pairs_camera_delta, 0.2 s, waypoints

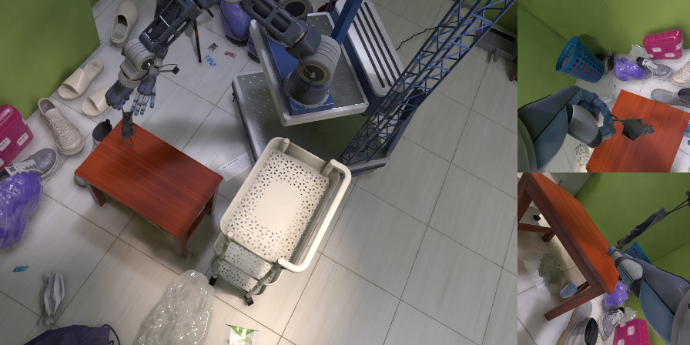R -432 -269 1666, -23 62 75, -22 72 -66, 25, tips 46 87 62, 22 120 81, 4 129 86, -15 122 82. L -444 -219 1372, -8 35 93, 78 -56 28, 0, tips 15 -30 91, 17 -41 91, 6 -38 54, -8 -35 48. Camera 1842, 16 -40 -90

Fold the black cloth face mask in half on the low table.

R: position x=+0 y=+0 z=+0 grip=-1 thumb thumb_x=+0 thumb_y=+0 thumb_z=+0 index index_x=+0 index_y=+0 index_z=+0 middle middle_x=+0 middle_y=+0 middle_z=+0 ring ring_x=+0 ring_y=+0 ring_z=+0 | L: position x=-18 y=-14 z=+15 rotation rx=+0.2 ry=+0.0 rz=-0.9 grip=+1 thumb thumb_x=+0 thumb_y=-5 thumb_z=-2 index index_x=+0 index_y=+4 index_z=-2 middle middle_x=+0 middle_y=+0 middle_z=+0 ring ring_x=+0 ring_y=+1 ring_z=+1
